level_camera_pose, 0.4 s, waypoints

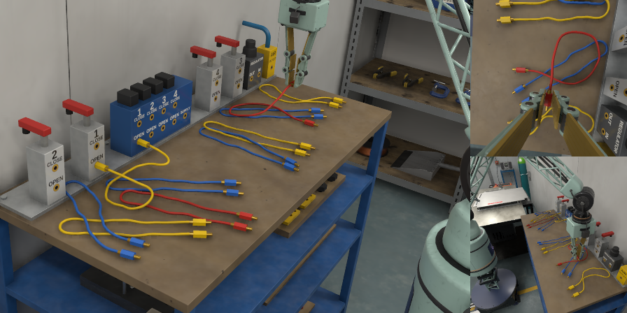R 238 713 1800, 0 100 -1, -84 1 54, 15. Base. Camera 823, 4 48 87, 100 -9 0
R560678700500600499416501554015 B500500500

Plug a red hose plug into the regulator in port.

R557679714500600500400500491000
